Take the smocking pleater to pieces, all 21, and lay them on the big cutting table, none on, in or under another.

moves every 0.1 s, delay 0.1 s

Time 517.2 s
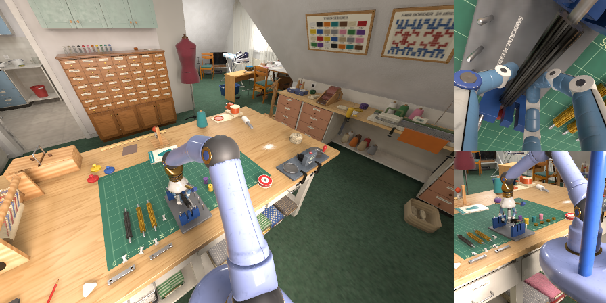C537 R444670378502600499418501442013t500477646i506508641m493508642e496565333

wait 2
R500500499
R500501499i498490496m504489495
hold
R500501500
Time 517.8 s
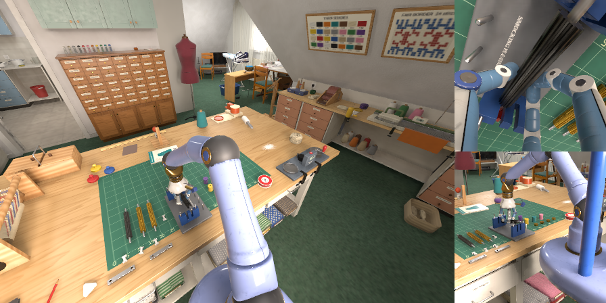C537 R444671377501600499419501442013t500477646i506508641m493508642e496565333

R500502500
R500502499
hold
hold
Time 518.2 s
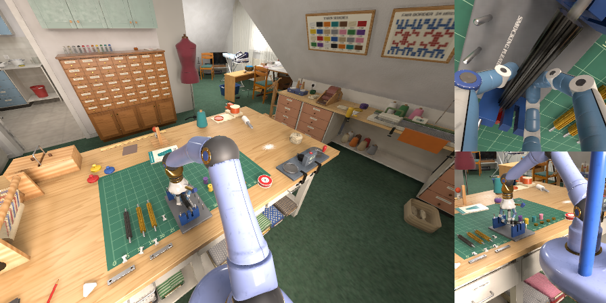C537 R444672377501600499419501442013t500477646i506508641m493508642e496566333

hold
R500501500
R500504500
R501505500i498490497m503489496
R501505500
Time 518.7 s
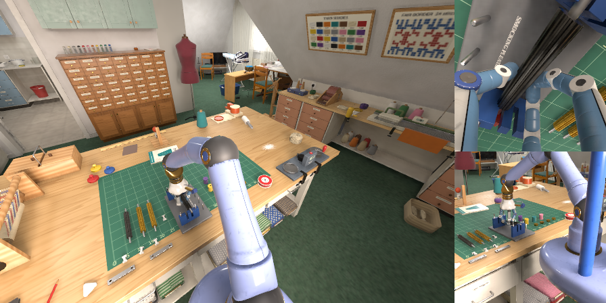C537 R444674377502600499419501442013t500477646i506508641m493508641e496566334

R500504500e502504504
R500503500
R501502501
R501502500
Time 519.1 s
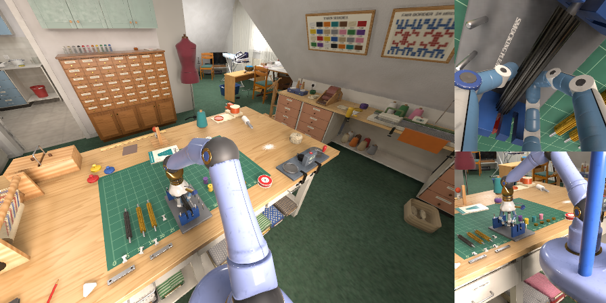C537 R444675377501600499419501442013t500477646i507508642m493508641e496567335

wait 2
Rt500518492i498489496m502489497
hold
R500500501t500514494i498492497m501492498
Rt500505498i499497499m500497499
